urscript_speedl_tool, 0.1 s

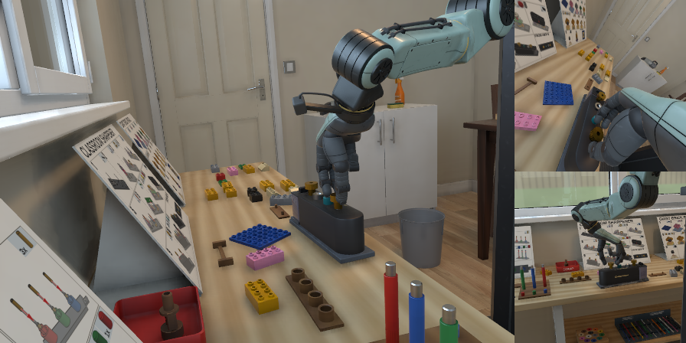R 131 209 731, 1 100 0, -7 0 100, 38, tips 19 28 148, 31 85 150, 8 85 150, -13 48 79. Base. Camera 325, -2 21 98, 100 9 0

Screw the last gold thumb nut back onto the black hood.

speedl(in_tool([0.003, 0.001, 0.004, 0.04, -0.01, -1.64]), a=5)
rq_move(172)
set_thumb([0.000, 0.000, 0.000])
set_index([0.000, 0.000, 0.000])
set_middle([0.000, 0.000, 0.000])
set_ring([0.000, 0.000, 0.000])
set_base([0.000, 0.000, 0.00])
